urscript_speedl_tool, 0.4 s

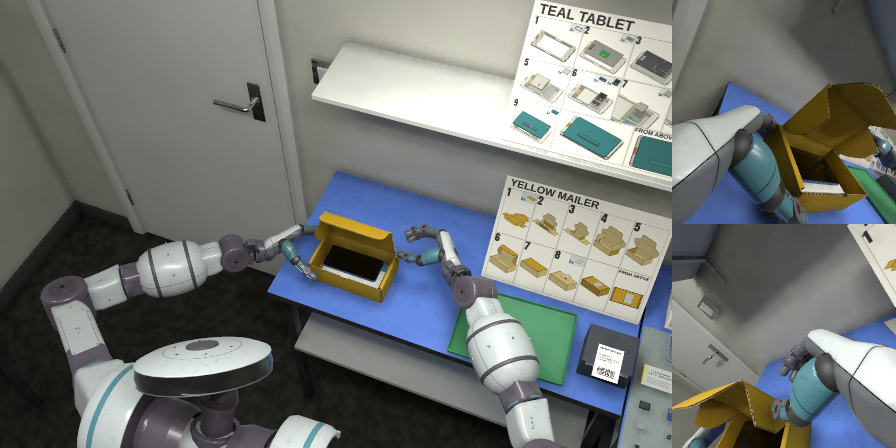R 97 1560 1127, -86 34 38, 40 0 92, 44, tips 21 27 153, 30 91 155, 6 91 155. L -136 1648 1162, 86 34 -38, -41 1 -91, 119, tips 21 13 151, 29 -136 149, 6 -131 155. Base. Camera 2487, -5 79 61, 100 6 0

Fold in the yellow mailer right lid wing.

speedl(in_tool([0.024, -0.018, 0.049, 0.00, 0.00, 0.00]), a=5) # right
rq_move(147) # right
set_thumb([0.002, -0.003, 0.001]) # right
set_index([0.000, 0.000, 0.000]) # right
set_middle([0.000, 0.000, 0.000]) # right
speedl(in_tool([0.000, 0.000, 0.000, 0.00, 0.00, 0.00]), a=5) # left
rq_move(17) # left
set_thumb([0.000, 0.000, 0.000]) # left
set_index([0.000, 0.000, 0.000]) # left
set_middle([0.000, 0.000, 0.000]) # left
set_base([0.000, 0.000, 0.000])
